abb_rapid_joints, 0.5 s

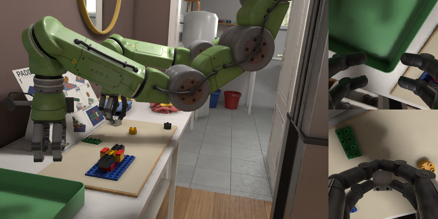R joints -18 6 56 35 139 120 -93, 551 -45 93, 0 0 -100, -34 -94 0, 0, tips 19 -8 143, 18 2 141, -18 19 146, -18 -22 146. L joints 26 18 26 70 118 151 -154, 522 411 136, 0 0 -100, 41 -91 0, 42, tips 19 29 131, 18 -29 131, -18 -29 131, -18 29 131. Torso joints 808. Base. Camera 166 985 433, 18 -95 -26, -98 -20 6
T_ROB_R: MoveAbsJ [-17.9,6.2,56.5,34.8,139.2,119.9,-93.1], vmax, fine, tool0;
T_ROB_R: g_MoveTo 0.0;
T_ROB_R: Set_thumb [18.6,-7.9,142.9];
T_ROB_R: Set_index [18.4,2.1,141.0];
T_ROB_R: Set_middle [-18.4,19.0,146.3];
T_ROB_R: Set_ring [-18.4,-22.0,146.4];
T_ROB_L: MoveAbsJ [25.9,17.7,26.1,70.3,117.9,150.6,-154.1], vmax, fine, tool0;
T_ROB_L: g_MoveTo 42.1;
T_ROB_L: Set_thumb [18.7,29.2,130.9];
T_ROB_L: Set_index [18.4,-28.9,130.7];
T_ROB_L: Set_middle [-18.4,-29.1,130.6];
T_ROB_L: Set_ring [-18.4,29.3,130.6];
Set_torso [808.3];
Set_base [0.0,0.0,0.0];

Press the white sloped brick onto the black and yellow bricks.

T_ROB_R: MoveAbsJ [-25.5,6.5,54.1,39.3,137.1,123.9,-65.0], vmax, fine, tool0;
T_ROB_R: Set_thumb [18.5,6.6,135.1];
T_ROB_R: Set_index [18.4,-17.3,129.6];
T_ROB_R: Set_middle [-18.4,-17.5,126.6];
T_ROB_R: Set_ring [-18.4,14.9,128.5];
T_ROB_L: g_MoveTo 42.2;
T_ROB_L: Set_thumb [18.7,28.5,131.0];
T_ROB_L: Set_index [18.4,-29.1,130.8];
T_ROB_L: Set_middle [-18.4,-29.9,130.9];
T_ROB_L: Set_ring [-18.4,29.0,130.5];
Set_base [-0.1,0.1,0.0];
